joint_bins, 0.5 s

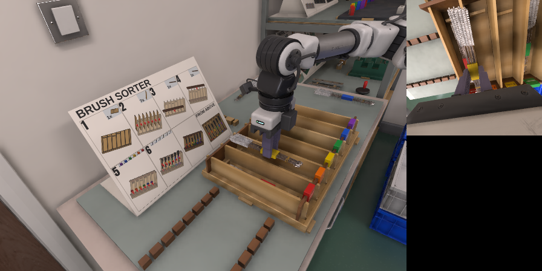R joints 60 96 -78 130 -79 95 -108, 599 37 940, 1 0 -100, -1 -100 0, 20. Torso joints 600. Base. Camera 404 451 1308, 58 -58 -58, -75 -65 -10

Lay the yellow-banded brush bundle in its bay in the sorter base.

178 119 132 138 125 135 87 0 128 128 128 128
